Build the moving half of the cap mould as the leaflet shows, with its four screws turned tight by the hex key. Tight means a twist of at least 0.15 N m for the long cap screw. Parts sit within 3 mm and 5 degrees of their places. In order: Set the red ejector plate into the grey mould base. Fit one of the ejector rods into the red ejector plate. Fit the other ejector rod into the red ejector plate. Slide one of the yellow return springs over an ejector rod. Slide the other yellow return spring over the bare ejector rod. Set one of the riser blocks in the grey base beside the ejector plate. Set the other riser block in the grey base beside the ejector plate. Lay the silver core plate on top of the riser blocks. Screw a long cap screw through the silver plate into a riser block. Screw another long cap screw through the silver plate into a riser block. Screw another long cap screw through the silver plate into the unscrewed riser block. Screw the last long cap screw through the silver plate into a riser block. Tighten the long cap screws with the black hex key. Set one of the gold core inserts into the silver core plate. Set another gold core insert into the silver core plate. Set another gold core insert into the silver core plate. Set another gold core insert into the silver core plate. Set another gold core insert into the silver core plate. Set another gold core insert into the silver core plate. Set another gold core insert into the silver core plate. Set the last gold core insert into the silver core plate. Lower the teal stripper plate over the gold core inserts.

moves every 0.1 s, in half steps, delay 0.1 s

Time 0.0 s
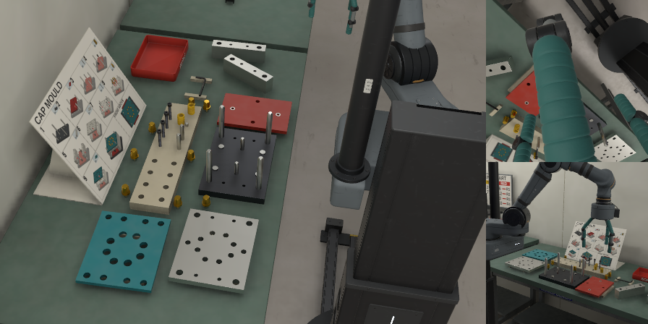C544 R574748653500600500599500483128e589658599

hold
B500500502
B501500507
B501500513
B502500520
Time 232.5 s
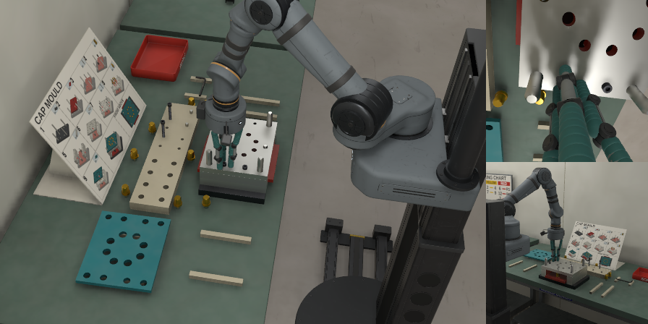C544 R496801562500600502556499583019e518675547

R501500499500394497500
R500500500500394497500
R499500501499394499500
R500500500499394499500
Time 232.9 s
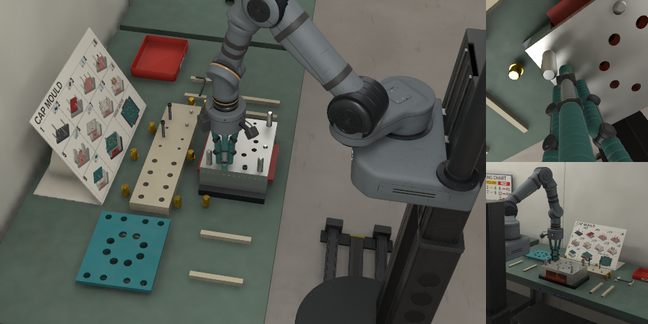C544 R497801562500600501480499598019e516674549

R500500500499394499500
R500500500499394499500
R500500500499396499500
R500500500500394500500
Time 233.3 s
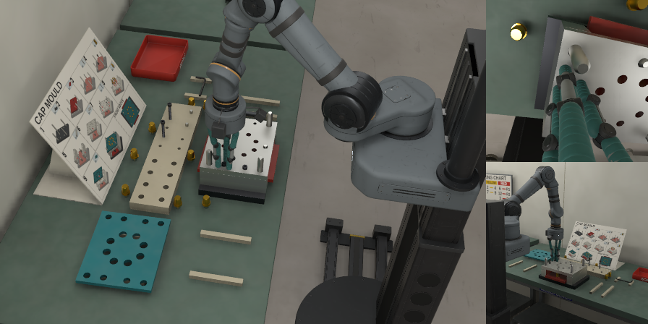C544 R497801562500600501416500555019e513673551

R500500500500394500500
R500500500500400497500
R500500500500422497500
R500502500499448499500
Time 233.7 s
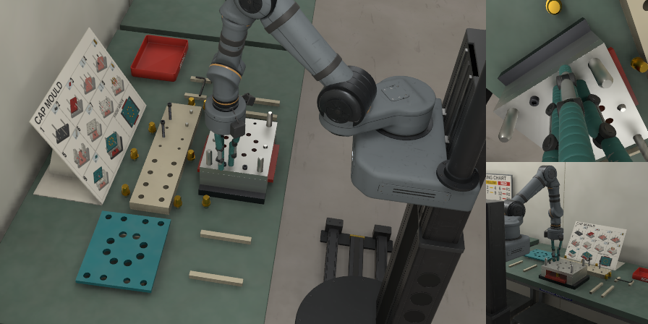C544 R497801562500600502401501487019e511672553

R500500500500474500500
R500500500500492500500e504502496
R501500499
hold
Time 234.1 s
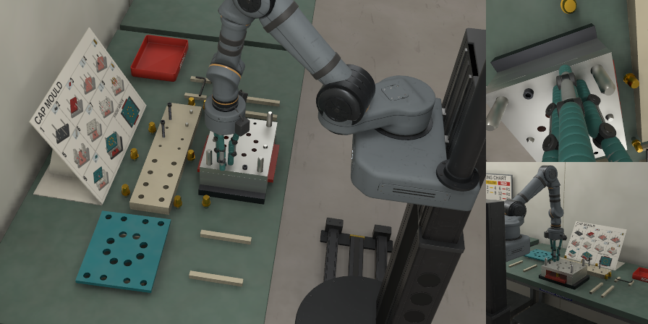C544 R497801562500600501403501475019e511672553

hold
hold
hold
R500500500500516500493
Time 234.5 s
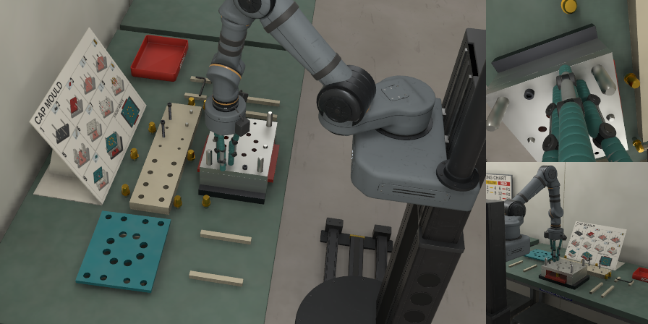C544 R497801562500600501403501476019e511672553

R500500500500538500500
R500500500501570501500
R500500500501594501500
R503500500500604503500
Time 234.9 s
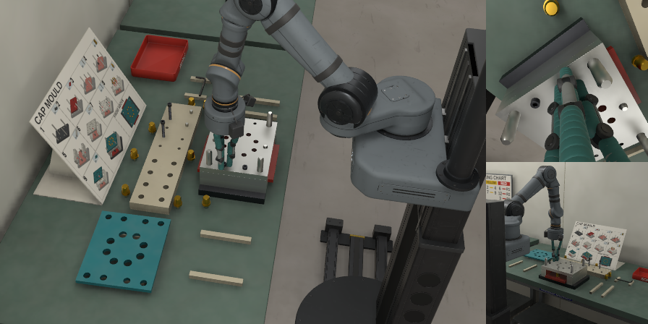C544 R496802562500600502403500523013e513672551

R503500500500606503500
R503500500500606500497
R503498500500606500496
R503498500499606501508
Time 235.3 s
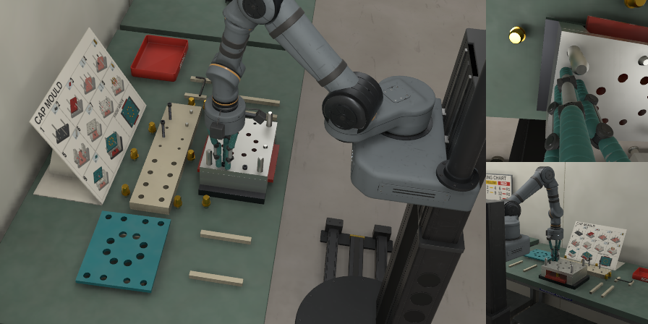C544 R496802562500600502448499585012e515673550

R503498500500606503500
R503498500501606501500e517506485
R503498500500606500500
R503498500500606500500
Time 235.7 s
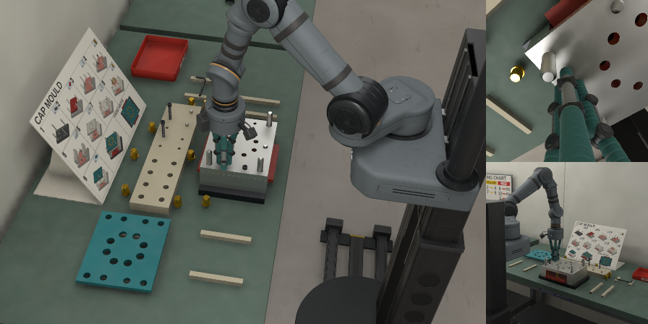C544 R496802562500600501524499597012e517675548

R503498500501606501500
R503498500501606501500
R503498500500606503500
R503498500501606501500
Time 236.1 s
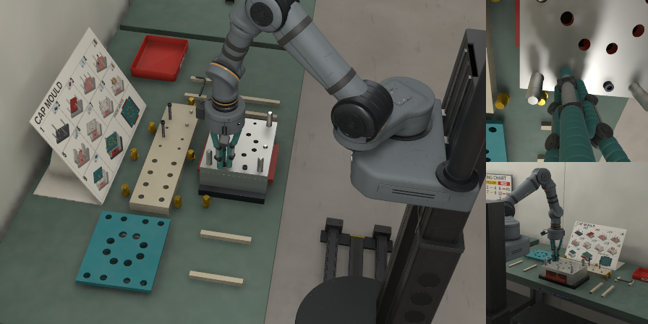C544 R496802562500600501586499551012e519676547

R503498500501606501500
R503498500501606501500
R503498500499608501500
R503498500500608500500
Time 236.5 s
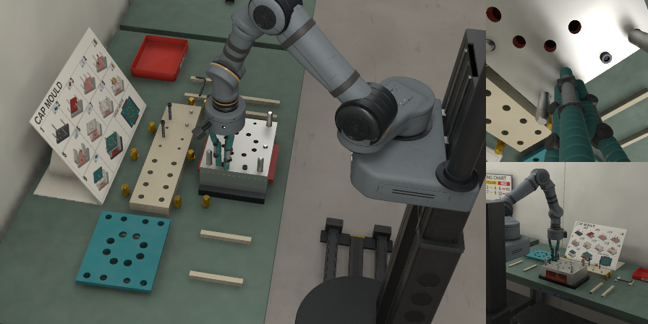C544 R496802562500600501597500474012e520677546

R503498500501606501500
R503498500501606501500
R503498500501606501500
R503498500500606500500
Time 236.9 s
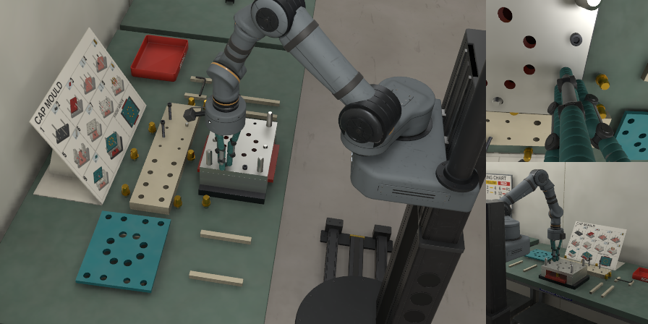C544 R496802562500600502549502413013e522678544

R503500500500602500500e511508491
R503500500500582500500
R503500500501554501510
R503500500500528500509
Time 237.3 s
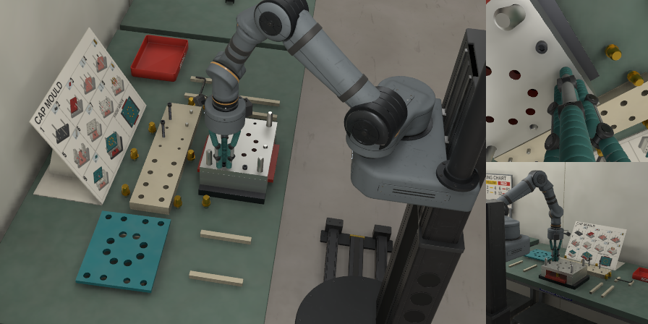C544 R496802562500600501492501400015e523679543

hold
hold
hold
hold
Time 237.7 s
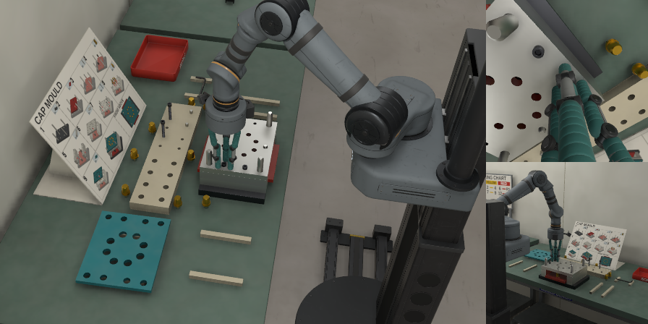C544 R497801562500600501488501401022e523679543

hold
R500500500500508500489
R500500500500520500500
R500500500500534500500
R500500500501544501500
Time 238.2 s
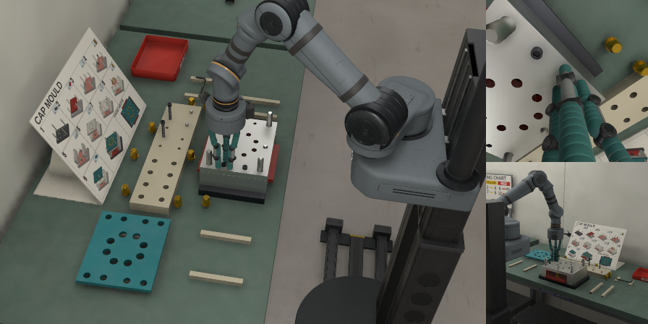C544 R497801562500600501481501402017e523679543

R501498501500540500500
R503498500500524500506
R503500500500496500500
R500500500500466500500
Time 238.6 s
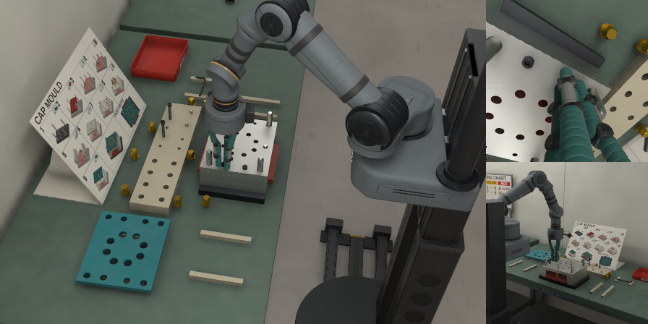C544 R497801562500600501457501410017e524679543

R500500500500434497500
R500500500500410497500
R500500500499398499500
R500500500500394500500
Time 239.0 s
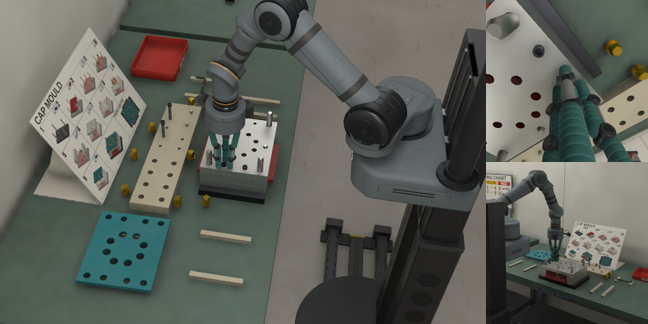C544 R497802562501600501509501400019e522678544

R499500501500396500500
R500500500499396499500e496498504
R500500500499396499500
R500500500499396499500
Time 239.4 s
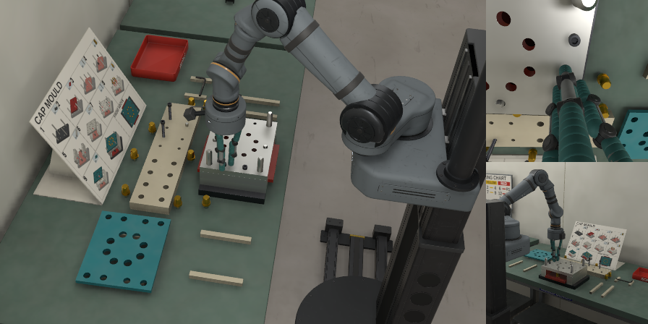C544 R497801562500600501577501436019e521677545

R500500500499396499500
R500500500499396499500
R500500500499396499500
R500500500500394500500
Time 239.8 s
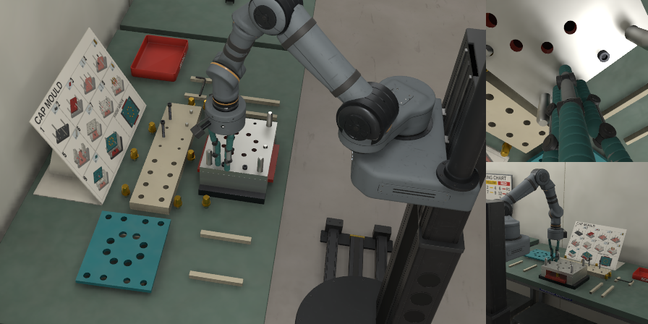C544 R497801562500600501600500508019e519676546

R500500500500394500500
R500500500499396499500e496500504
R500500500500396497500
R500500500499400499500
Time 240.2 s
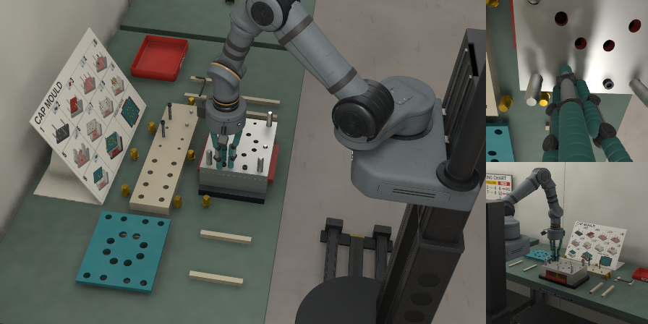C544 R497801562500600501565499576019e518675547

R500500500499422499500
R499500501500450500492
R500500500500490500500
R501500499500530500500
